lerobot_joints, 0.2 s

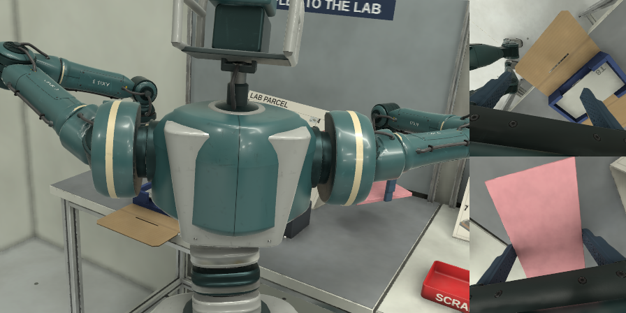R joints 112 77 -117 105 -87 84 -86, 408 -413 123, 0 0 -100, 93 37 0, 102. L joints 126 52 -125 123 -74 74 -32, 372 211 168, 0 0 -100, 100 -9 0, 110. Torso joints 422. Base. Camera -859 53 665, 94 -6 -34, -4 -100 6
{"right_j1.pos": 112.3, "right_j2.pos": 77.4, "right_j3.pos": -116.7, "right_j4.pos": 105.2, "right_j5.pos": -86.9, "right_j6.pos": 84.1, "right_j7.pos": -85.5, "right_grip.pos": 93, "left_j1.pos": 126.5, "left_j2.pos": 51.6, "left_j3.pos": -124.7, "left_j4.pos": 123.2, "left_j5.pos": -73.7, "left_j6.pos": 74.4, "left_j7.pos": -32.3, "left_grip.pos": 100, "t1.pos": 422.2, "forward.pos": 0.0, "left.pos": 0.0, "turn_left.pos": 0.0}

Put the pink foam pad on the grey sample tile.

{"right_j1.pos": 111.9, "right_j2.pos": 78.0, "right_j3.pos": -115.7, "right_j4.pos": 113.3, "right_j5.pos": -87.1, "right_j6.pos": 84.7, "right_j7.pos": -73.4, "right_grip.pos": 92, "left_j1.pos": 126.5, "left_j2.pos": 51.6, "left_j3.pos": -124.8, "left_j4.pos": 123.2, "left_j5.pos": -73.7, "left_j6.pos": 74.4, "left_j7.pos": -32.3, "left_grip.pos": 100, "t1.pos": 422.2, "forward.pos": 0.0, "left.pos": 0.3, "turn_left.pos": 0.0}
